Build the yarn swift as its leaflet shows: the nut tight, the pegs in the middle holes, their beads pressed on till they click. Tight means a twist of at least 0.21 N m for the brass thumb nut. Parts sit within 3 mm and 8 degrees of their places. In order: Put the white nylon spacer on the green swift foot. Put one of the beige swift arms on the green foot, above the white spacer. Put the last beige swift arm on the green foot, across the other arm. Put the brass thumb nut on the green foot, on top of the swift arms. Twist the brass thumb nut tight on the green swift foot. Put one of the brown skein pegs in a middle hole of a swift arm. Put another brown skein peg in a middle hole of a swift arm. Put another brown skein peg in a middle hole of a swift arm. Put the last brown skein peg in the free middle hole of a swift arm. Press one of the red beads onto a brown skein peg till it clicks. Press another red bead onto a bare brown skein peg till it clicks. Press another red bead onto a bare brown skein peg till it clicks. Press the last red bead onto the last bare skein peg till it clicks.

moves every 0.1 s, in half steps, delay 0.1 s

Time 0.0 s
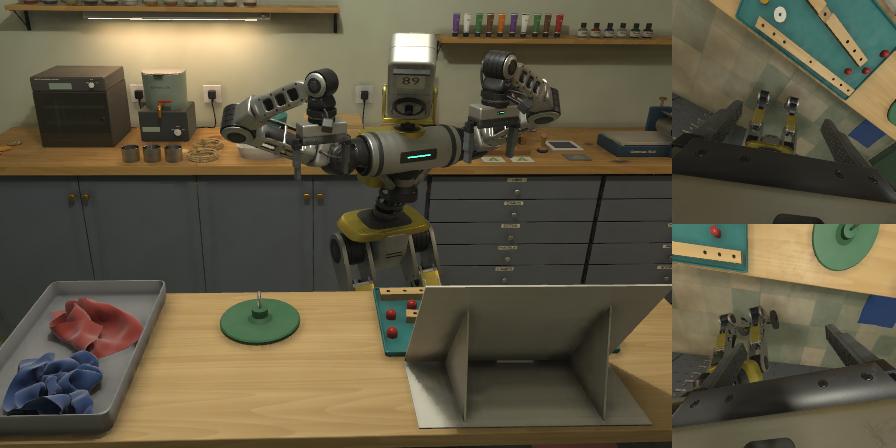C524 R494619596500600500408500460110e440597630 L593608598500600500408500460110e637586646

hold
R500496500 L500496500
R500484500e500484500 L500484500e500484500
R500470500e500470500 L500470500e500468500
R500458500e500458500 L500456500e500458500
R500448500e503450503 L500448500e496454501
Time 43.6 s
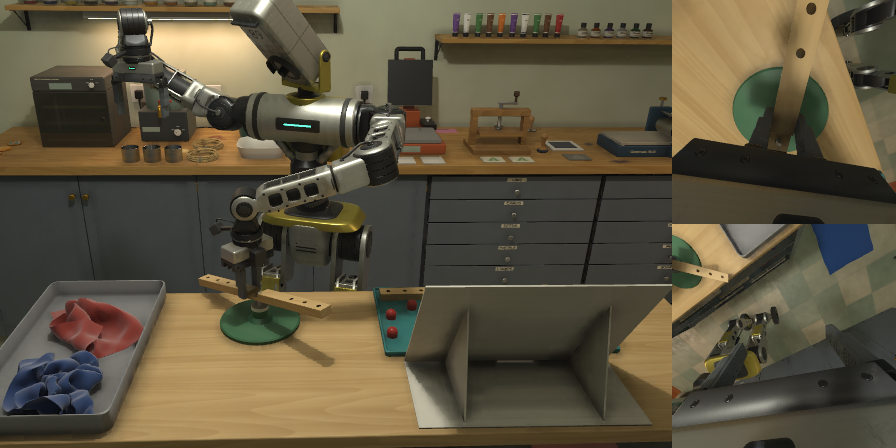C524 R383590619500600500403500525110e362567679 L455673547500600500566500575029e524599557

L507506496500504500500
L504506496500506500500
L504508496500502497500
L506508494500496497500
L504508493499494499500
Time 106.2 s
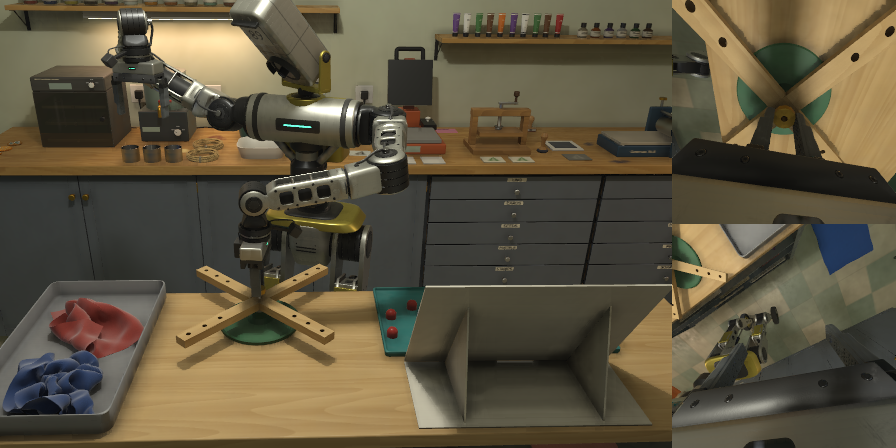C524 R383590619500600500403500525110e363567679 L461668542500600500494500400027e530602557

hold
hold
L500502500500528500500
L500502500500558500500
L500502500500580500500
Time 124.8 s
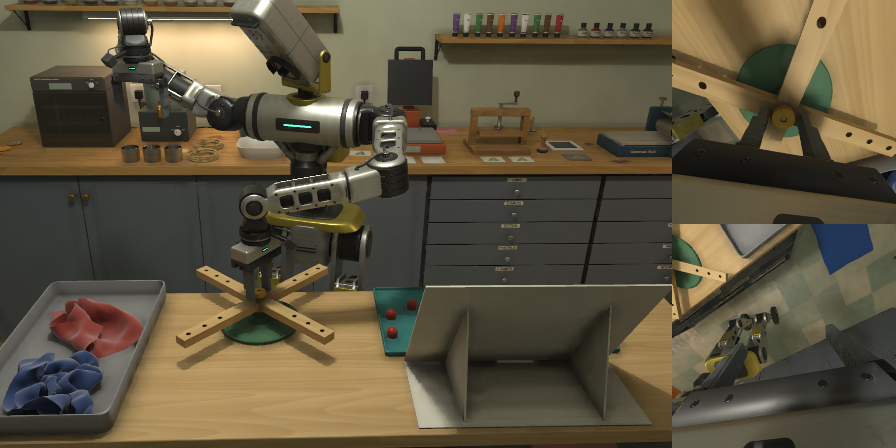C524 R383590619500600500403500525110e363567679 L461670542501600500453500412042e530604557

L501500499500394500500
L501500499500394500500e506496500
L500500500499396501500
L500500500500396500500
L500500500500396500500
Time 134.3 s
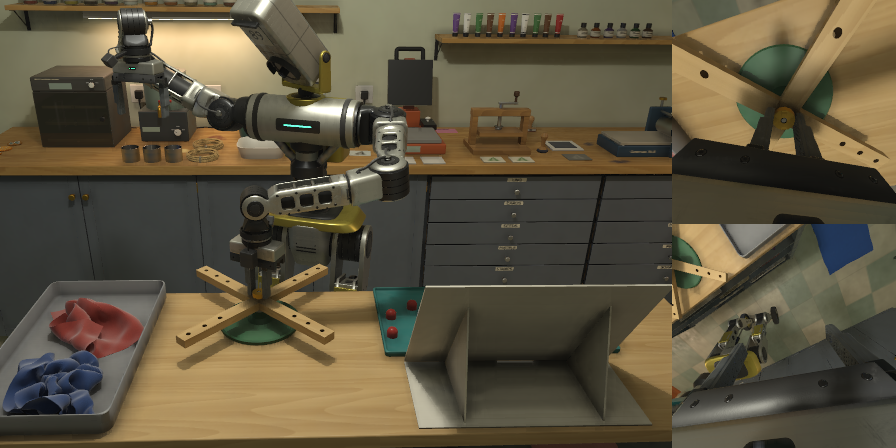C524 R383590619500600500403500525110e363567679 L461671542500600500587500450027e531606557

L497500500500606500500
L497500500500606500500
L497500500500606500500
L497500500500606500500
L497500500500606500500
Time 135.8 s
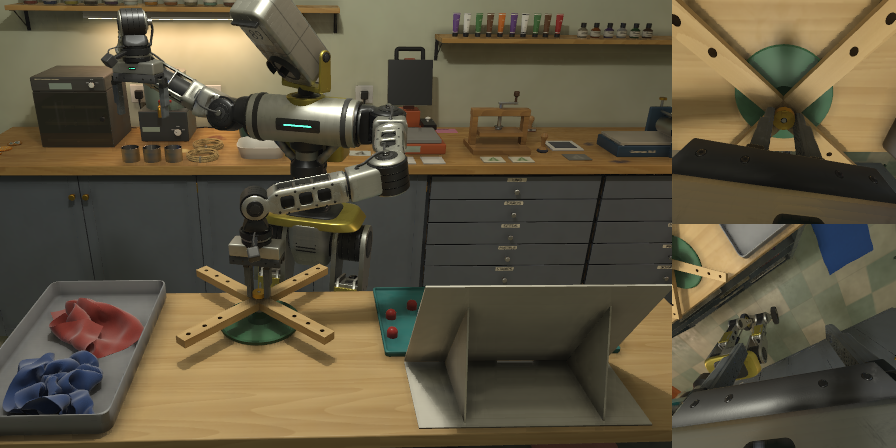C524 R383590618500600500403500525110e362567679 L461671542500600500403500526027e531604557

L499498501500600500500
L499498501500586500500
L499498501500566500500
L499498501500536500500
hold
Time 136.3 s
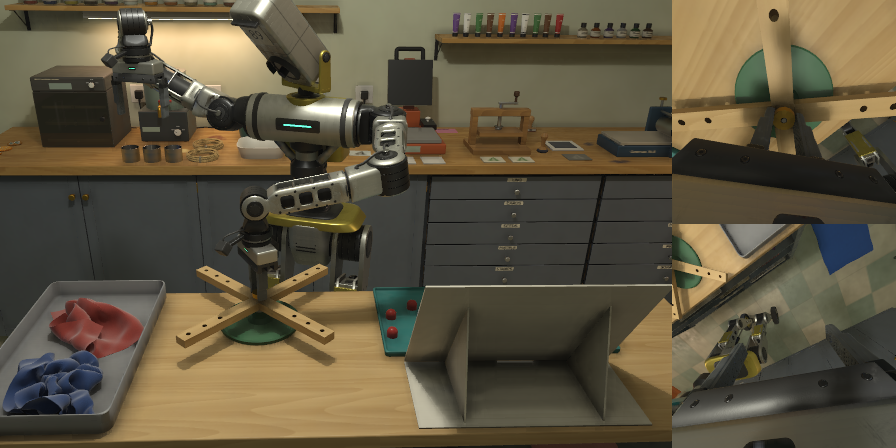C524 R383590618500600500403500525110e362567679 L461671542500600500453500588027e531603557

hold
L500498500500500500515
hold
hold
L500502500500482500500
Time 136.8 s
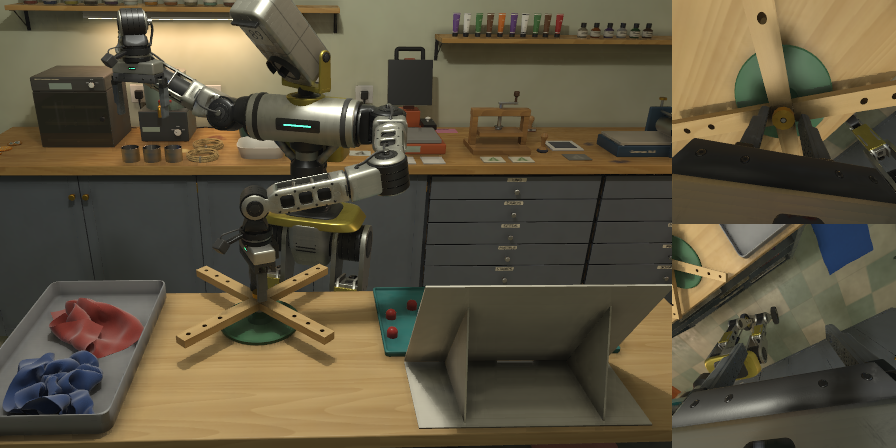C524 R383590619500600500403500525110e362567679 L461670542500600500458500591042e531603557

L500502500500452500500
L500500500500424500500
L500500500500408500500
L500500500500400500500
L500500500501396499500
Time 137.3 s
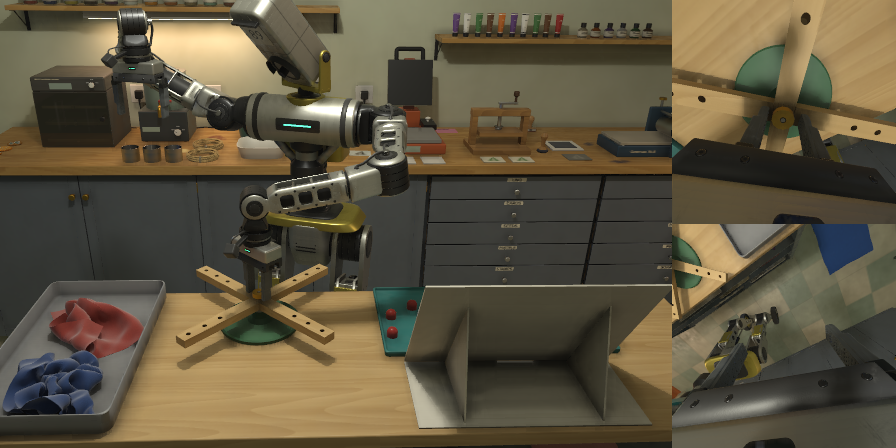C524 R383590619500600500403500525110e362567679 L461670542500600500420500560042e531604557

L500500500501394499500
L501502501500396500500e503496500
L500500500499396501500
L501500499500396500500
L500500500500396500500
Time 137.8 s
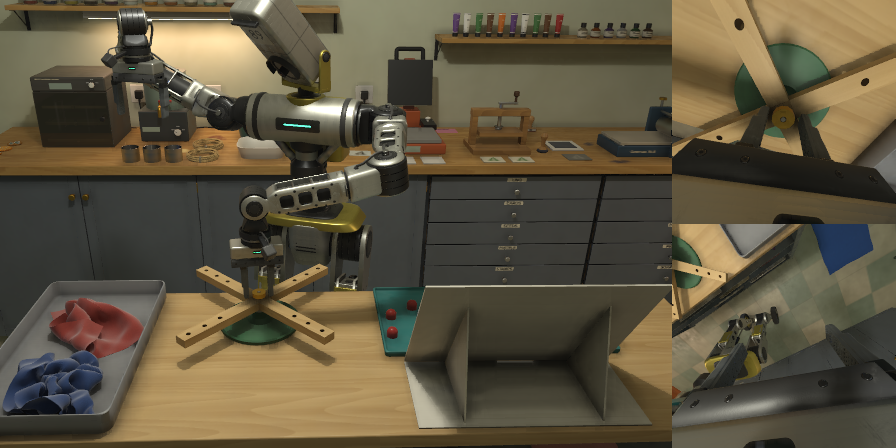C524 R383590619500600500403500525110e362567679 L461671542500600500405500469042e530603557

L500500500500396500500
L500500500500396500500
L500500500500394500500
L500500500500394500500
L500500500500396500500
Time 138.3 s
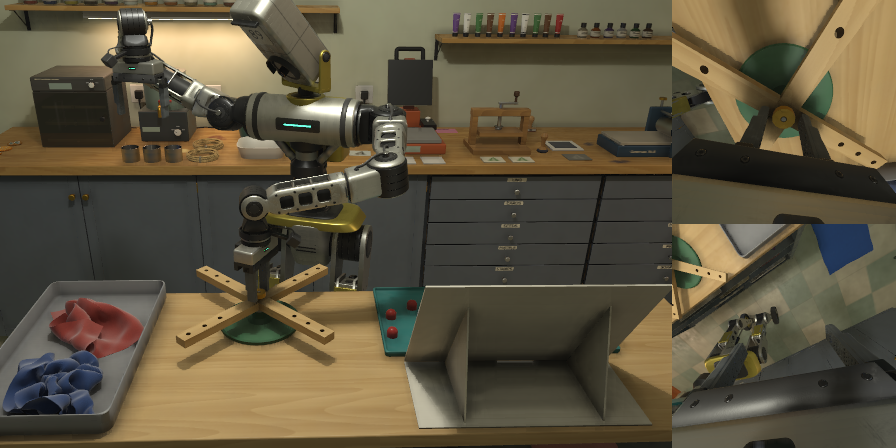C524 R383590619500600500403500525110e362567679 L461671542500600500471500404042e530605557

L500500500500396500500
L500500500500396500500
L500500500500396500500
L500500500500396500500
L500500500500396500500e499494499
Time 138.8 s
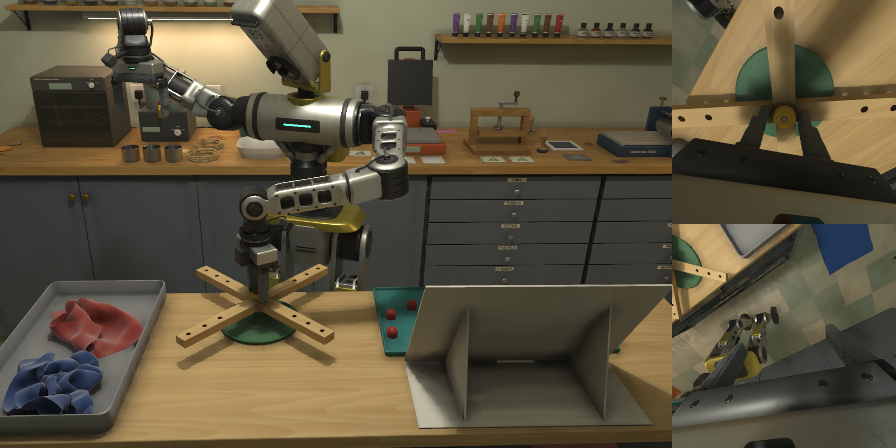C524 R383590619500600500403500525110e362567679 L461671542500600500561500421042e531606557

L500500500500396500500
L500500500499396499500
L500500500500396500500
L500500500500406500500
L500500500500422500500
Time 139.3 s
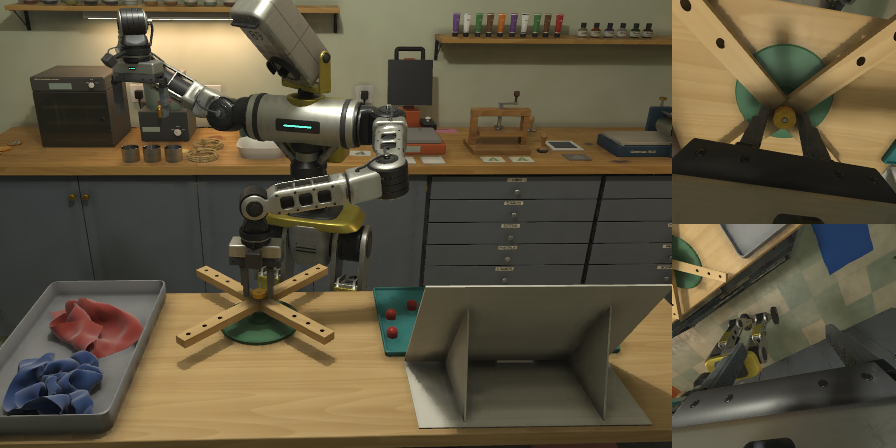C524 R383590619500600500403500525110e363567679 L461671542500600500600500505042e531606557

L500500500500450500500
L500502500500478500500
hold
hold
L500500500500502500460
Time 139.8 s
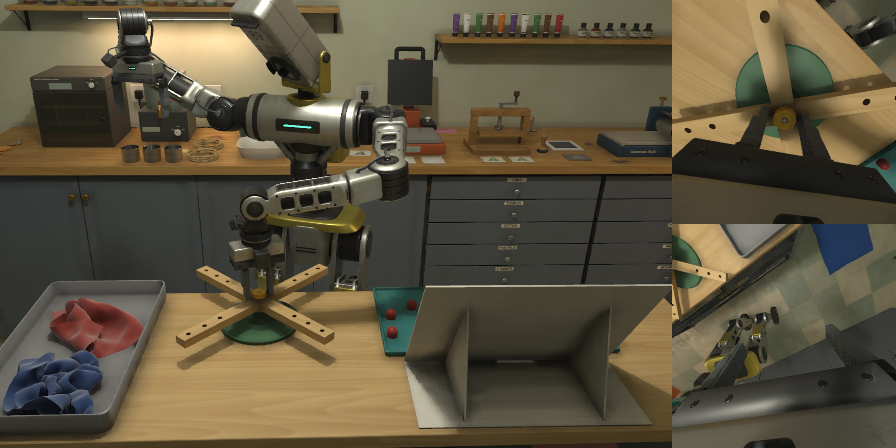C524 R383590619500600500403500525110e363567679 L461671542500600500590500543042e531606557

L500500500500502500460
L500500500500500500460
L497500500500500500490
L497500500500506500490
L497500500500534500490
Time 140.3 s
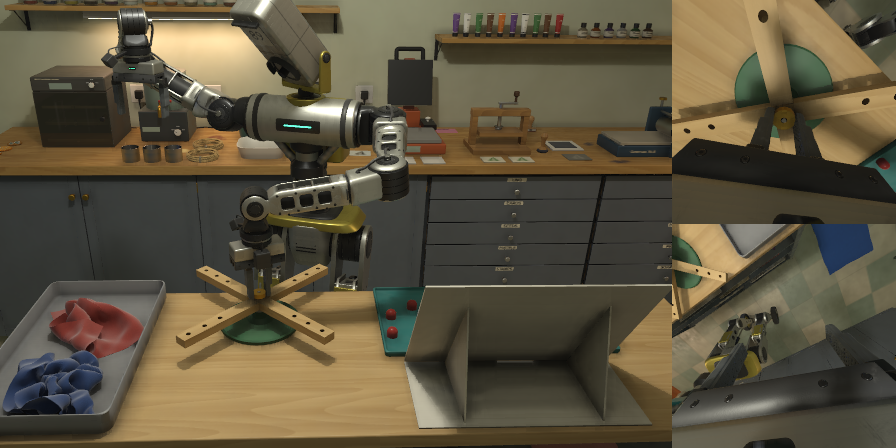C524 R383590619500600500403500525110e363567679 L461671542500600500591500542027e531606557

L497500500500564500500
L497500500500590500500
L497500500500604500500
L497500500500608500500
L497500500500610500500
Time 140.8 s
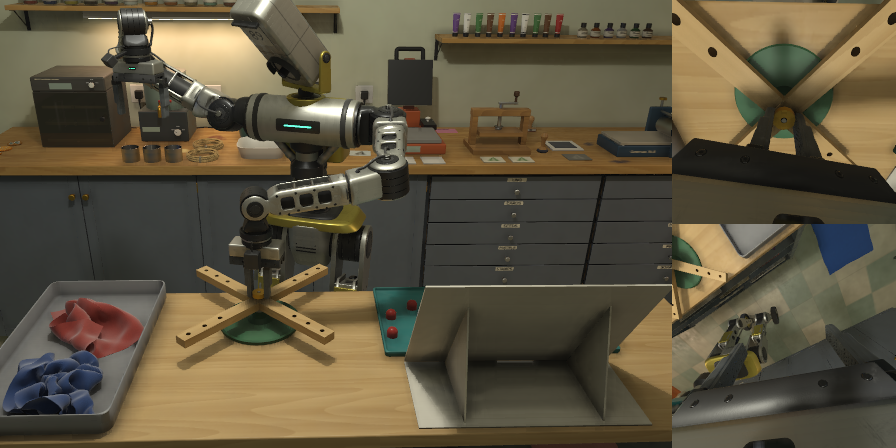C524 R383590619500600500403500525110e363567679 L461671542500600500594500465027e531606557

L497500500500610500500
L497500500500610500500
L497498500500610500500
L497498500500610500500
L497498500500610500500
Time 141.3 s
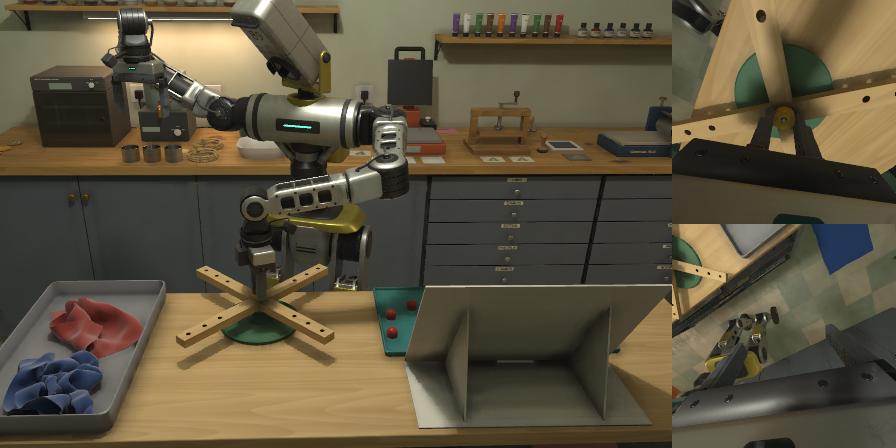C524 R383590618500600500403500525110e363567679 L461671542500600500531500405027e531605557

L497498500500610500500
L497498500500610500500
L497498500500612500500
L497498500500612500500
L497498500500610500500
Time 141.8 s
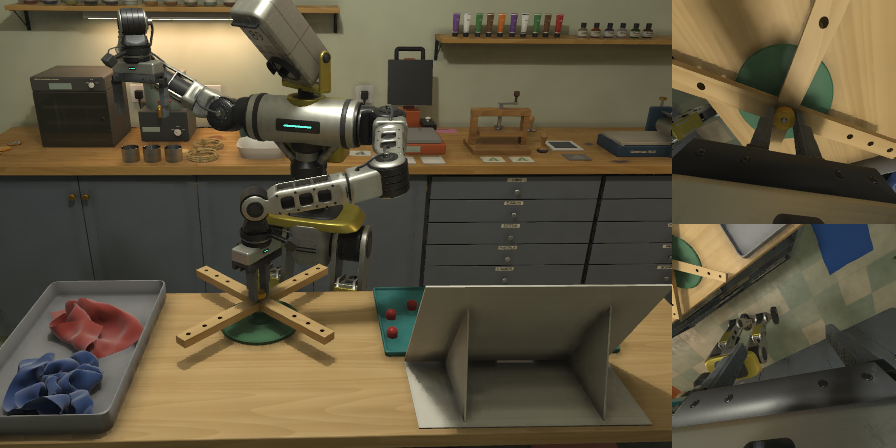C524 R383590619500600500403500525110e363567679 L461671542500600500437500422027e531605557

L497498500500610500500
L497498500500610500500
L497498500500610500500
L497498500500606500500
L497498500500590500500
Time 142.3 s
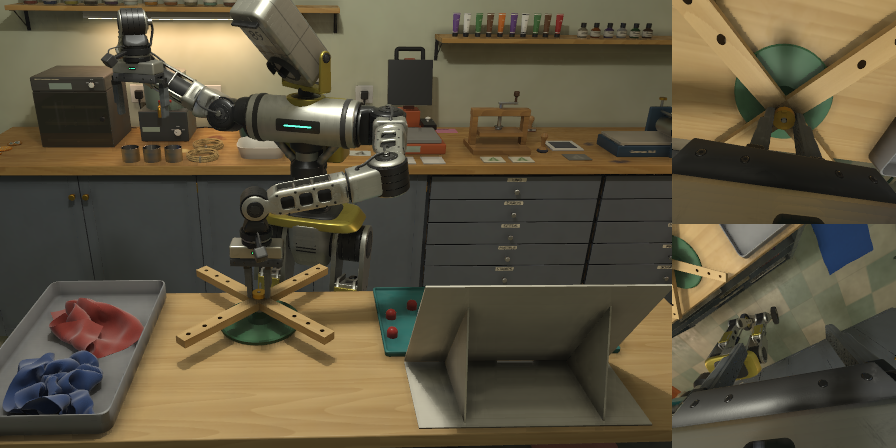C524 R383590619500600500403500525110e363567679 L461671542500600500401500510027e531604557

L497498500500570500500
L497498500500540500500
hold
L499498501500506500500
hold
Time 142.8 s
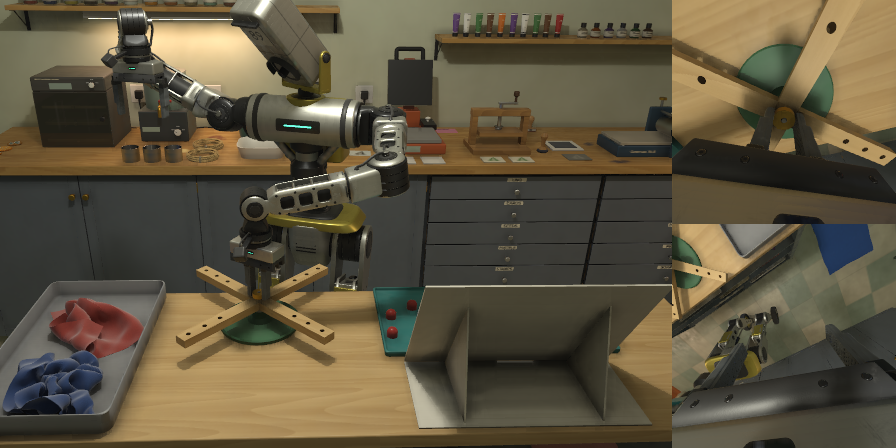C524 R383590618500600500403500525110e363567679 L461671542500600500412500548027e531604557

L499498501500504500515
hold
hold
hold
hold
hold
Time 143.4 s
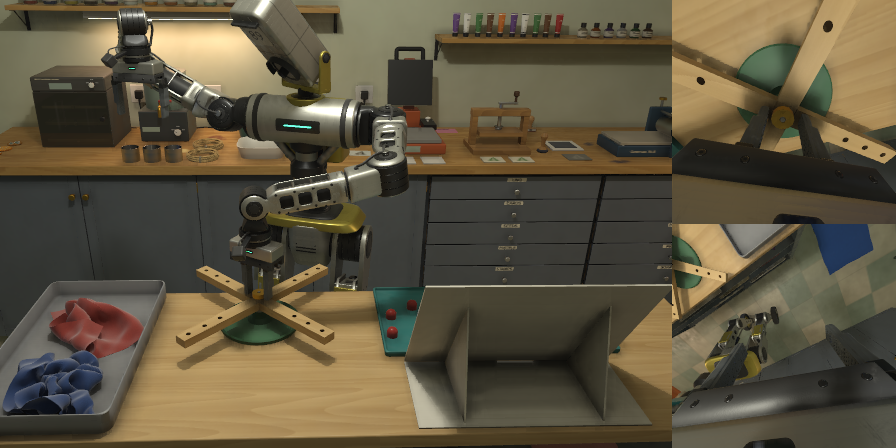C524 R383590619500600500403500525110e363567679 L461671542500600500413500549042e530604557

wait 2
L501474499
L507450499
L530436497499494501500
L557438493499488501500
L577442491496484501500
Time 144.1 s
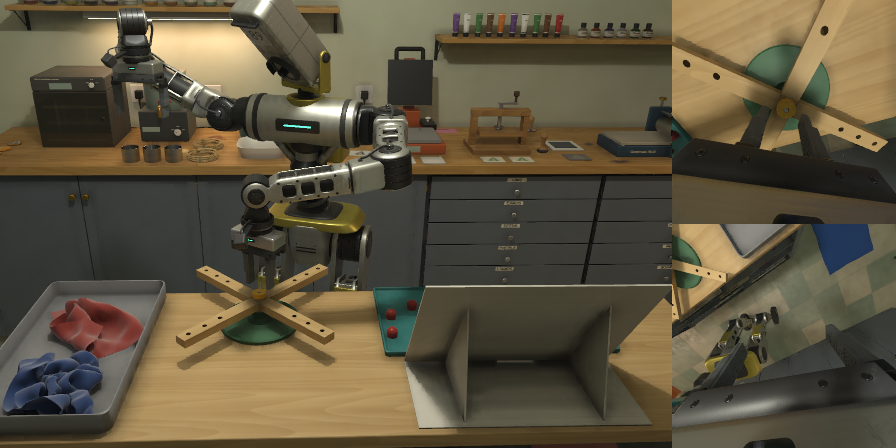C524 R383590619500600500403500525110e363567679 L463662542500600500412500548042e534599557

L587448489496480501491e587468511
L594454488496480501500e591468518
L598460487496480501500
L599466488497478500500
L601470490497478500500
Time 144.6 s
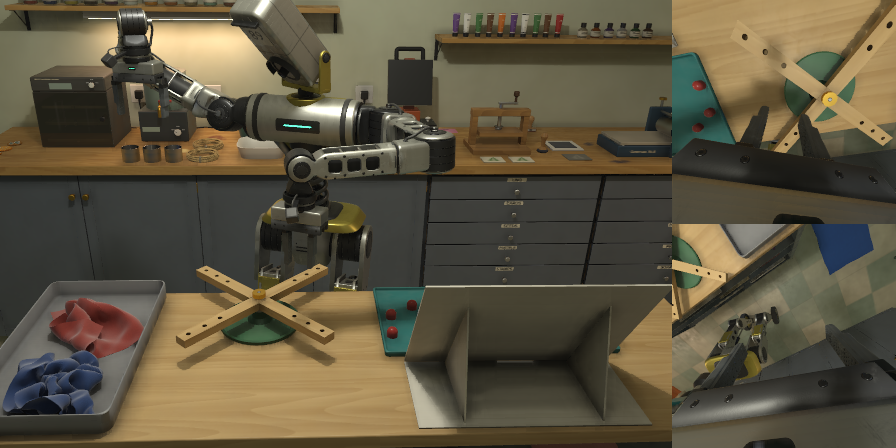C524 R383590619500600500403500525110e363567679 L487649539498600495405500532042e557592560

L602476488496478501500
L604482487496478501500
L605488486497478500500
L605490486496478498500
L606494487494476500500
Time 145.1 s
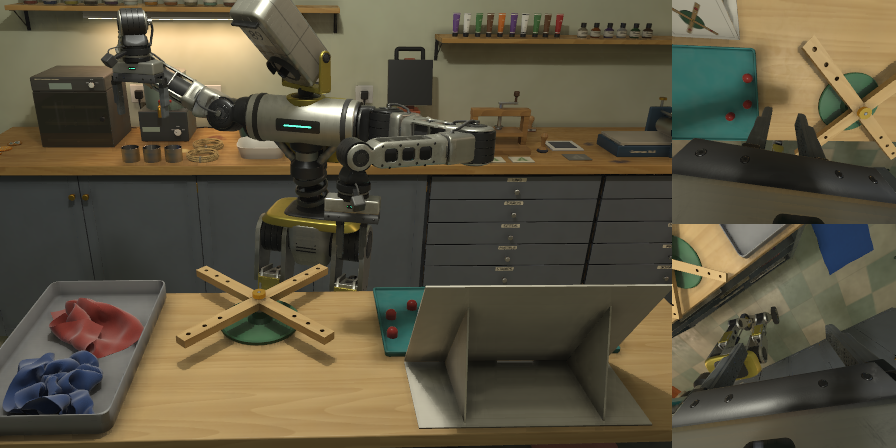C524 R383590619500600500403500525110e363567679 L514643535498600491401500512033e580591572

L606496487494476500500
L606500487496478498500
L606502487496478498500
L606504487496478498500
L606506487493478498500
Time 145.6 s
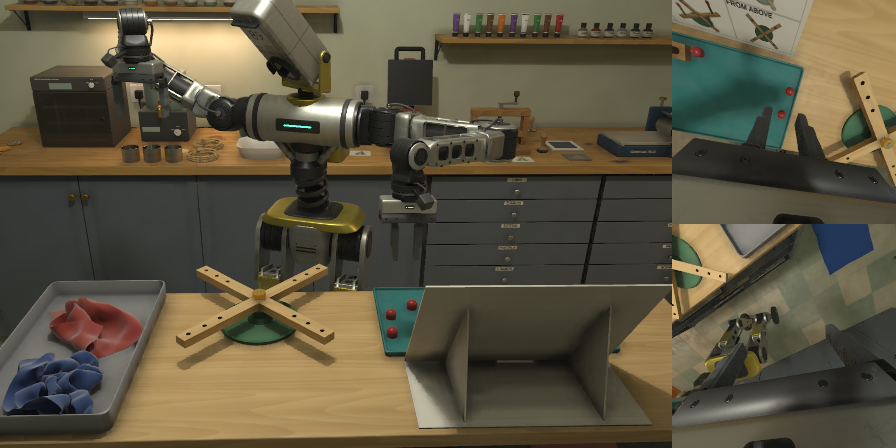C524 R383590618500600500403500525110e363567679 L542642532501599486400500491033e595594587

L606508487494478497500
L606512487496476498500
L605514489496476498500
L605516489494478497500
L605520489494478497500
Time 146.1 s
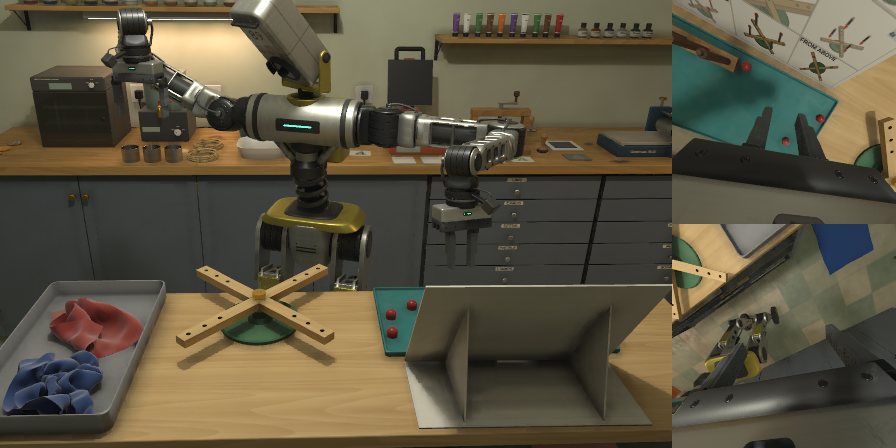C524 R383590618500600500403500525110e363567679 L571645528505598483405500470033e603596601

L604524487494478497500
L599526488494480497500
L591524491496482498500
L577522493497484497500
L560518493497486497500
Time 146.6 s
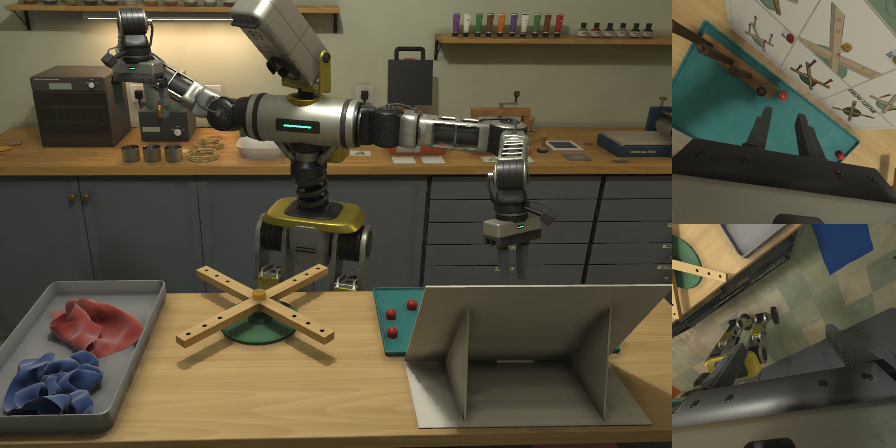C524 R383590619500600500403500525110e363567679 L597651525510597480412500453033e606598607

L541512494497490497500
L527508496499494499500
L513504499
hold
hold
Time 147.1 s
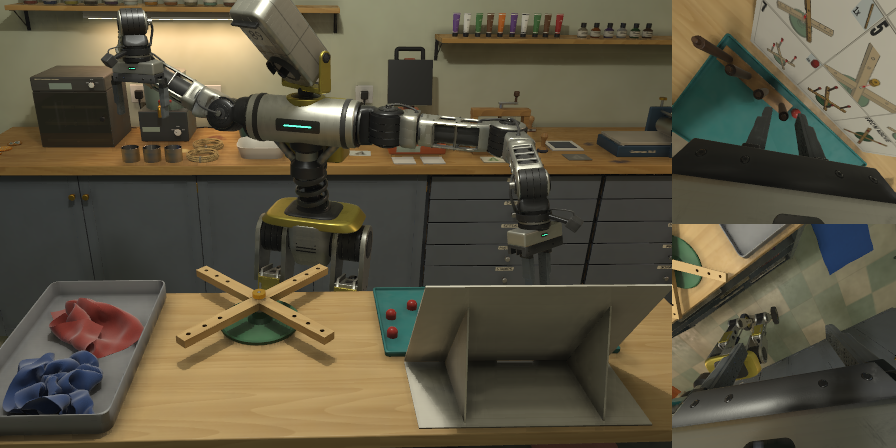C524 R383590619500600500403500525110e363567679 L608654524513597479416500446033e606598607

hold
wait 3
L499522499
L497542500
L497552500
L499550501
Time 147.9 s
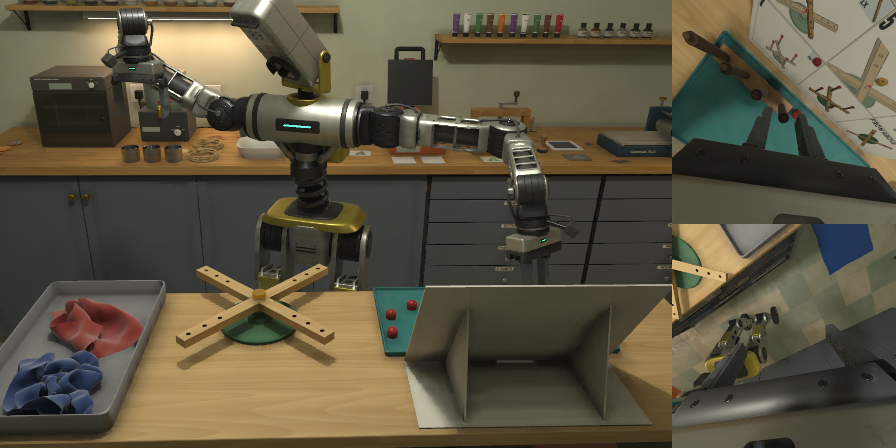C524 R383590619500600500403500525110e363567679 L608658524514597480416500446033e606598607

L499548501
L499548501
L500542500
L500534500
L500518500
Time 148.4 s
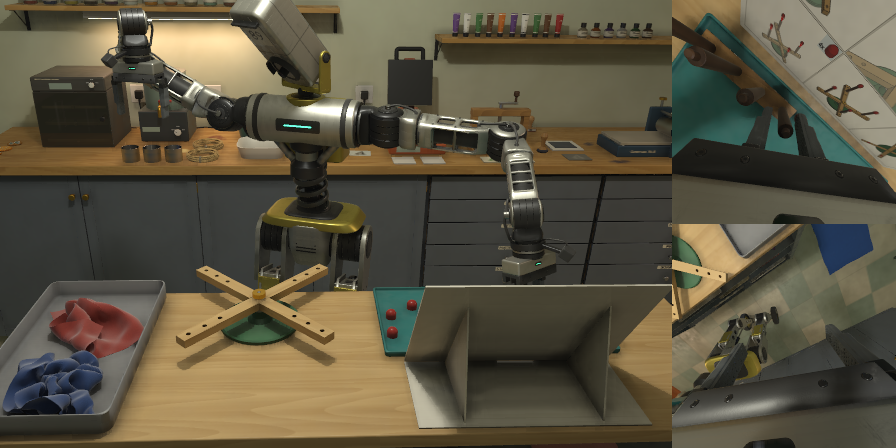C524 R383590619500600500403500525110e363567679 L607671524514597480416500446033e605599605

hold
L500500500
L500500500500500500467
hold
hold
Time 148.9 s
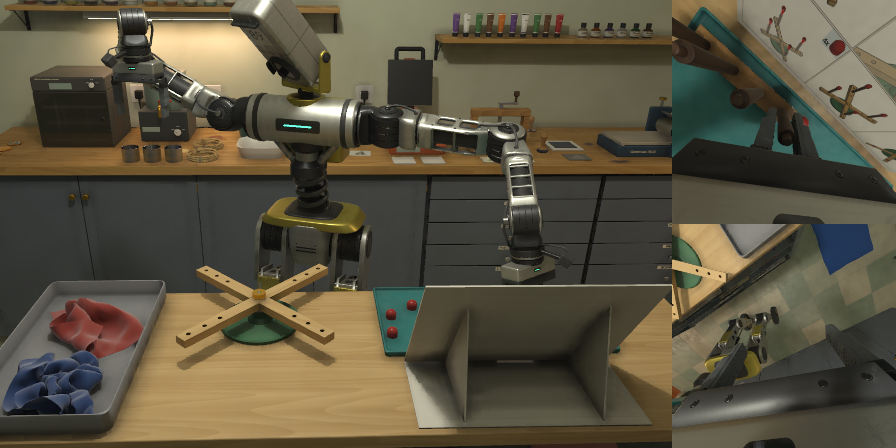C524 R383590619500600500403500525110e363567679 L607673524514597479416500446015e605600605

hold
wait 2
L500472500
L497444500
L476436498500502500500
L449446496500508500500
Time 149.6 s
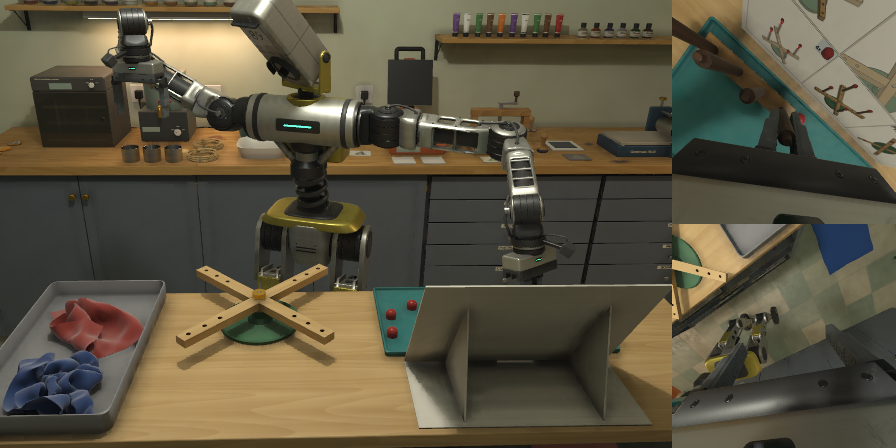C524 R383590619500600500403500525110e363567679 L607666524513597479416500446015e605599606

L421462492500512500500
L400476493500516500500
L388484490500518500500
L387486491500518500500
L387488491501516501500
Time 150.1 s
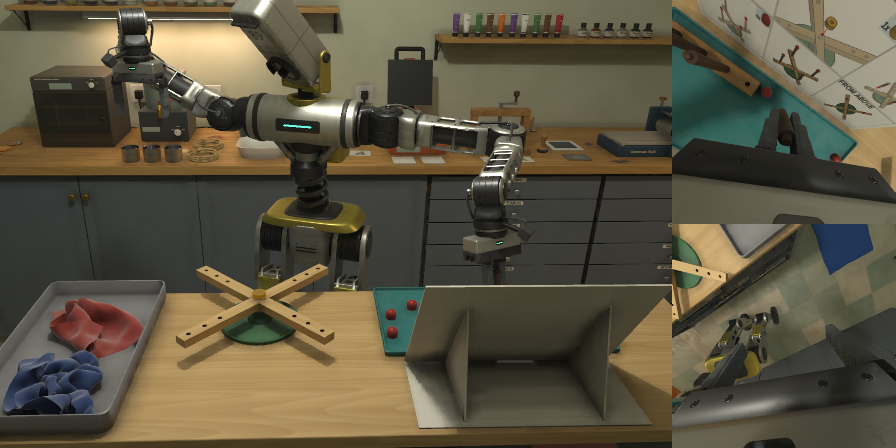C524 R383590619500600500403500525110e363567679 L580657522511597477409500459015e603599600

L387490491501516501500e477498453
L387492491500518500500e472496447
L387492491500518500500e466496441
L387496491500518500500e460498441
L387494491499518501500
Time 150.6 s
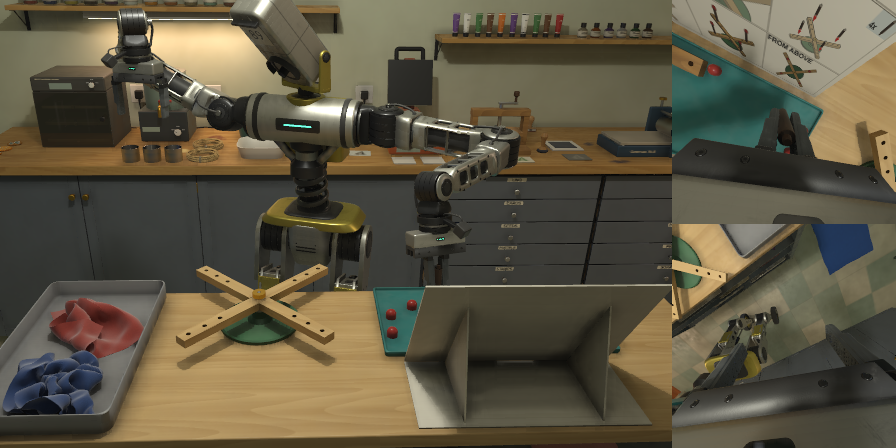C524 R383590619500600500403500525110e362567679 L553655520507597476404501472015e597598589

L387496491500518503500
L387498491501518501500
L387498491500518500500
L387498491500518500500
L387498491500518500500
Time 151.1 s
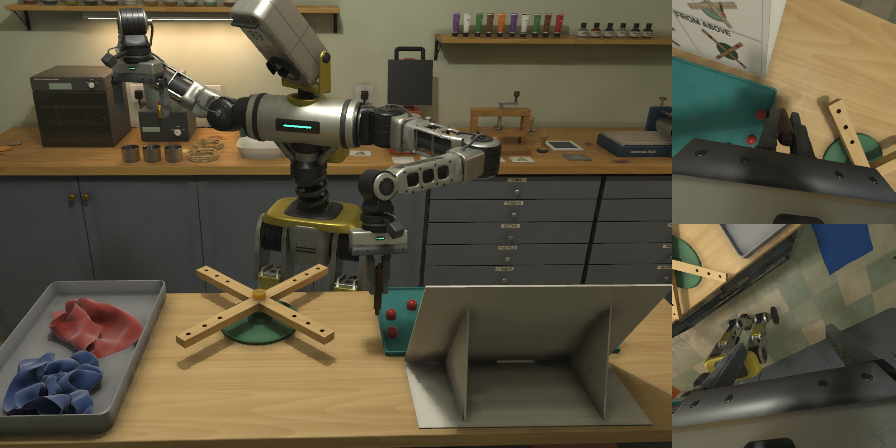C524 R383590618500600500403500525110e363567679 L522654518503597475401500489015e582599573

L387498491499516501500
L387498491499516501500
L387498491500518500500
L386500493500518500500
L386500493499518501500e406492474
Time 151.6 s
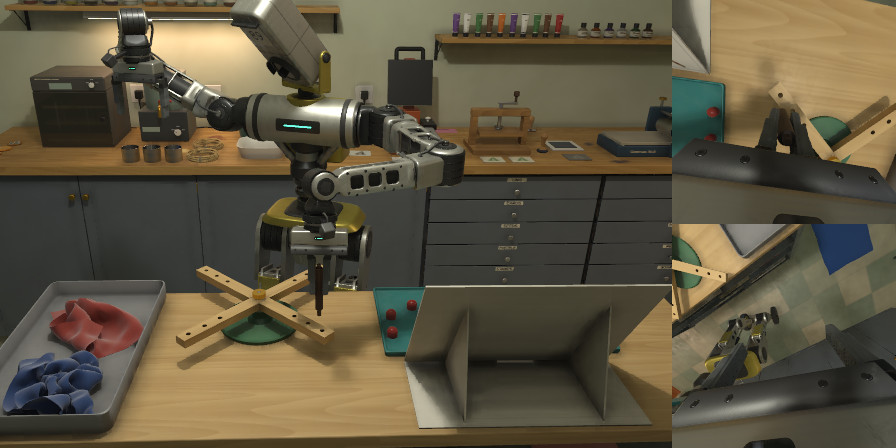C524 R383590619500600500403500525110e363567679 L492654516499597476400501505015e560599561

L387500491499518501500e406492482
L388498490499518501500e400498488
L387498491500518500500e394502496
L388498493500518500500
L391498493499516501500
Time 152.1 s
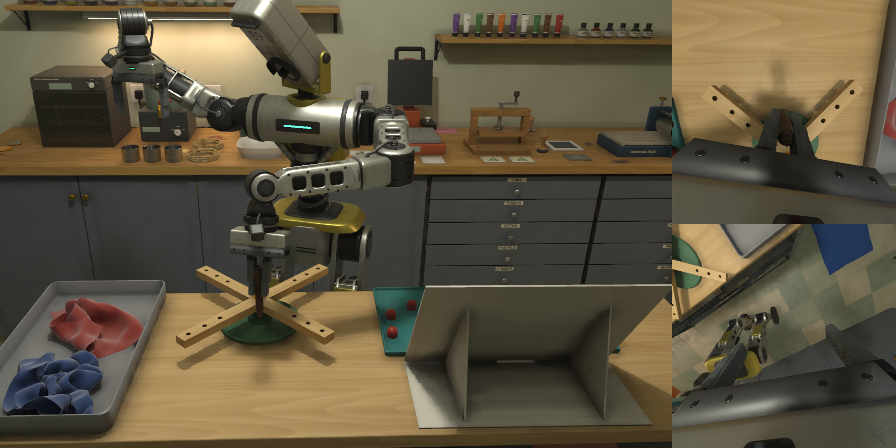C524 R383590618500600500403500525110e363567679 L462654514495597476402500521015e533599557

L397500493499516501500
L412500492499514501500
L431498494499510501500
L452498496499508501500
L469500496
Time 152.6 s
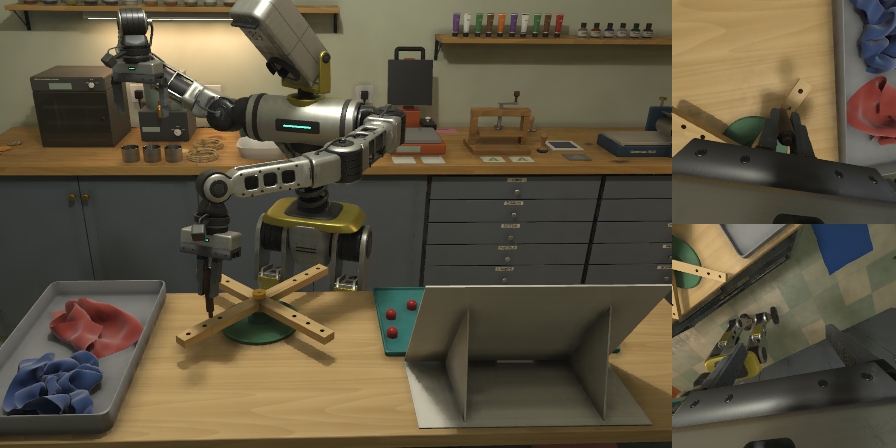C524 R383590619500600500403500525110e363567679 L439654513492597477405500533015e506599562

L486500497
L496500498
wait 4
L500500500
hold
hold
L500502500
L501508501
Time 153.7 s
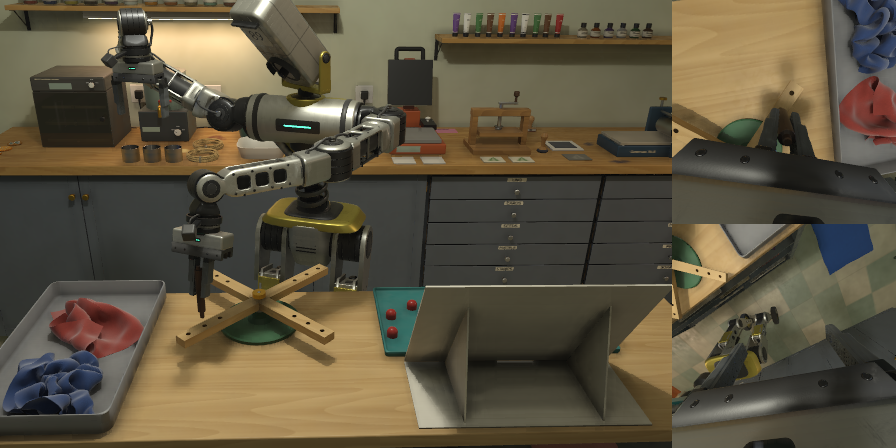C524 R383590619500600500403500525110e363567679 L436654512491597477406500534015e501599565

L501512501
L503512500
L503510500
L503510500
L501512501
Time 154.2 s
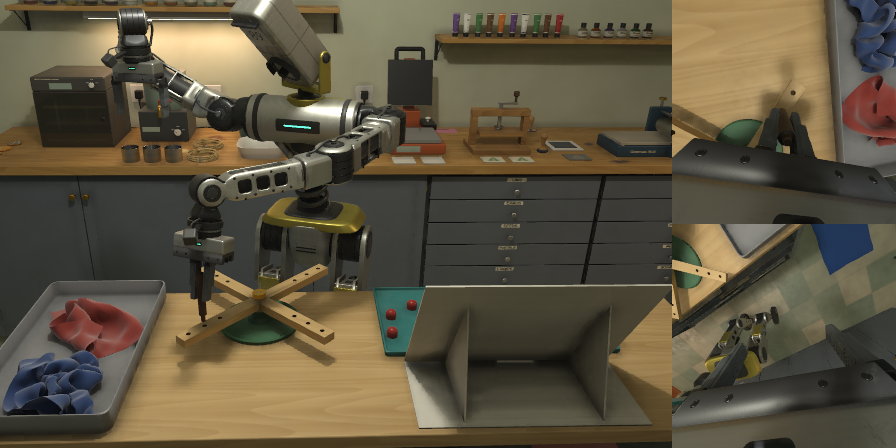C524 R383590619500600500403500525110e363567679 L436656512491597477406500534015e501601565

L501512501
L500512500
L500512500
L500512500
L500512500
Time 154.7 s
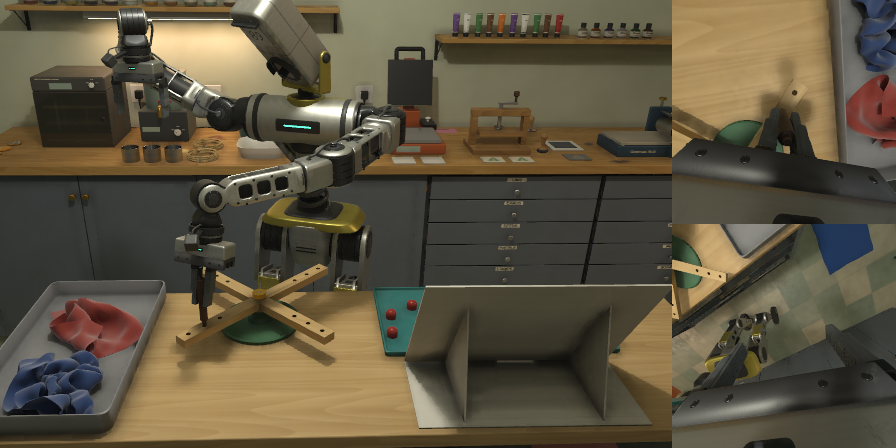C524 R383590619500600500403500525110e363567679 L436659513491597477406500534015e502602565

L500510500
L500510500
L500512500
L500512500
hold
